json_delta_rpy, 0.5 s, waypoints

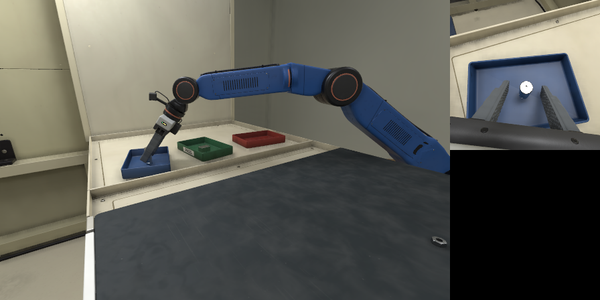R 549 -1138 723, 15 -55 -82, -97 -25 -1, 64. Camera 1192 -685 970, -92 -24 -30, -25 97 -2

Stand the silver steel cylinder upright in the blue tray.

{"arm": {"position": {"x": -7.9, "y": 26.9, "z": 45.3}, "rotation": {"roll": 0.1, "pitch": 0.1, "yaw": 0.0}, "grip": 0.59}}
